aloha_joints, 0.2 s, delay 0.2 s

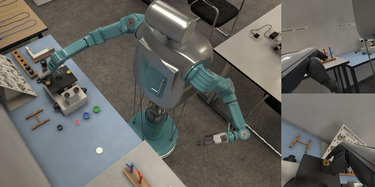R joints 32 45 -23 75 27 -61 37, 552 -474 178, 1 -1 -100, 90 -44 1, 12, tips 14 28 125, 16 64 127, 6 45 69. L joints -46 4 59 82 123 -94 -88, 45 399 150, 46 -58 -67, -83 -1 -55, 96, tips 15 12 123, 21 -106 124, 4 -106 125. Torso joints 422. Base. Camera 735 543 1471, -39 -39 -84, -77 64 6
[-0.808, 0.071, 1.029, 1.428, 2.155, -1.636, -1.532, 1.00, 0.015, 0.012, 0.123, 0.021, -0.106, 0.124, 0.004, -0.106, 0.125, 0.556, 0.780, -0.406, 1.315, 0.479, -1.057, 0.645, 0.12, 0.014, 0.028, 0.125, 0.016, 0.064, 0.127, 0.006, 0.045, 0.069, 0.422, 0.000, 0.000, 0.000]

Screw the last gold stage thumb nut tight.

[-0.808, 0.071, 1.029, 1.428, 2.155, -1.637, -1.532, 1.00, 0.015, 0.012, 0.123, 0.021, -0.106, 0.124, 0.004, -0.106, 0.125, 0.556, 0.780, -0.407, 1.316, 0.479, -1.058, 0.646, 0.16, 0.006, 0.027, 0.125, 0.025, 0.066, 0.126, 0.006, 0.045, 0.068, 0.422, 0.000, 0.000, 0.000]
